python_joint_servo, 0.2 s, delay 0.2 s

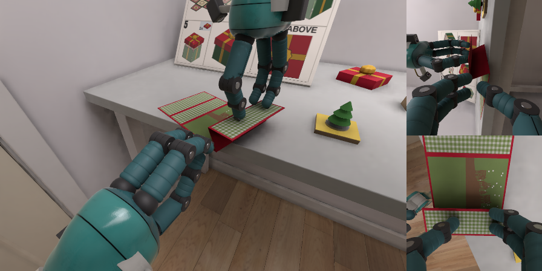R joints 122 40 -102 103 103 -68 120, 428 -27 53, -5 -6 -100, 80 -60 0, 40, tips 0 -29 146, 12 28 147, -12 28 146. L joints -7 24 -46 129 -86 -26 82, 334 41 27, 93 -38 0, 0 0 -100, 6, tips 0 12 145, 12 -11 146, -12 -12 146. Torso joints 426. Base. Head 8 38. Camera 187 12 172, 78 11 -62, 14 -99 0
right.servo_j([2.125, 0.692, -1.785, 1.802, 1.799, -1.180, 2.099])
right.gripper.move(0.040)
right.move_thumb(0.000, -0.029, 0.146)
right.move_index(0.012, 0.028, 0.147)
right.move_middle(-0.012, 0.028, 0.146)
left.servo_j([-0.115, 0.413, -0.798, 2.254, -1.510, -0.455, 1.429])
left.gripper.move(0.006)
left.move_thumb(0.000, 0.012, 0.145)
left.move_index(0.012, -0.011, 0.146)
left.move_middle(-0.012, -0.012, 0.146)
torso.move(0.426)
base.move(0.000, 0.000, 0.000)
head.move(0.138, 0.663)

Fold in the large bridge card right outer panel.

right.servo_j([2.131, 0.764, -1.792, 1.915, 1.737, -1.128, 2.157])
left.servo_j([-0.115, 0.412, -0.798, 2.254, -1.509, -0.456, 1.428])
head.move(0.135, 0.662)
